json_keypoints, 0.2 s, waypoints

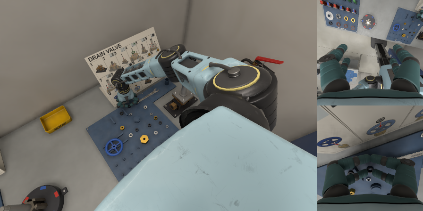R 515 -311 8, 0 0 -100, -53 -84 0, 0, tips 19 -6 108, 19 7 108, -19 12 108, -19 -12 108. L 394 241 641, 0 0 -100, 0 -100 0, 100, tips 19 58 131, 19 -58 131, -19 -58 131, -19 58 131. Base. Head -52 58. Camera 97 -55 731, 32 -42 -85, -79 -61 0
{"right": {"points": [515.1, -311.6, 128.3, 520.7, -303.0, 8.3, 510.0, -319.9, 8.3], "thumb": [18.7, -6.4, 108.3], "index": [18.6, 7.0, 108.4], "middle": [-18.6, 11.8, 108.3], "ring": [-18.6, -12.1, 108.4]}, "left": {"points": [394.8, 240.8, 760.5, 394.5, 180.8, 640.5, 394.4, 300.8, 640.5], "thumb": [18.6, 58.0, 130.9], "index": [18.6, -58.2, 130.9], "middle": [-18.6, -58.2, 130.9], "ring": [-18.6, 58.0, 130.8]}, "base": [0.0, 0.0, 0.000], "head": [-0.910, 1.010]}

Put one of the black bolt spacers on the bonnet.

{"right": {"points": [503.1, -322.1, 163.5, 508.5, -313.4, 43.5, 497.9, -330.4, 43.5], "thumb": [18.7, -6.3, 107.3], "index": [18.6, 6.1, 107.2], "middle": [-18.6, 9.8, 107.2], "ring": [-18.6, -10.3, 107.4]}, "left": {"points": [394.2, 240.6, 760.7, 394.0, 180.8, 640.7, 394.0, 300.4, 640.7], "thumb": [18.6, 58.2, 130.8], "index": [18.6, -57.8, 130.8], "middle": [-18.6, -57.8, 130.8], "ring": [-18.6, 57.6, 130.7]}, "base": [-0.1, 0.0, 0.000]}
